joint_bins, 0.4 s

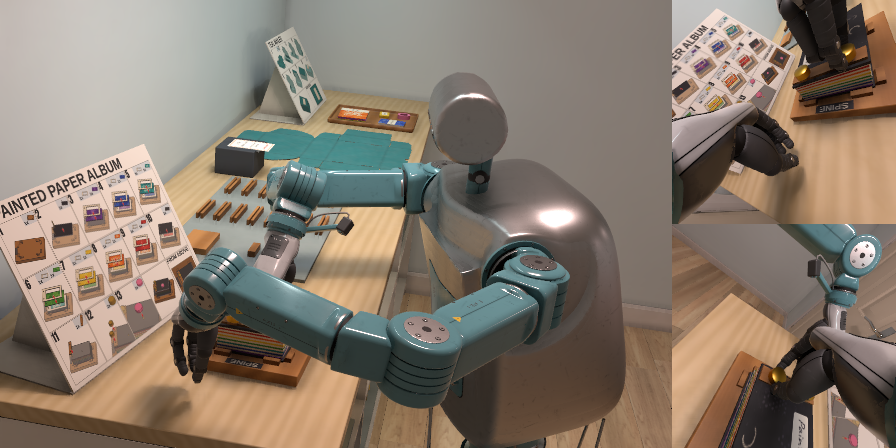R joints 102 5 -70 97 68 -80 33, 493 114 87, 0 0 -100, 56 83 0, 9, tips 11 30 125, 18 63 125, 7 45 70. L joints 107 46 -82 82 110 -67 -36, 614 197 48, 0 0 -100, -36 93 -1, 10, tips 15 -34 125, 21 -59 125, 4 -59 125. Torso joints 153. Base. Camera 641 1315 717, -18 -92 -35, -98 16 9

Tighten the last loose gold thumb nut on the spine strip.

128 128 128 128 128 128 128 39 125 113 131 126 142 130 128 128 128 128 128 128 128 128 128 128 27 128 128 128 128 128 128 128 128 128 128 128 128 128
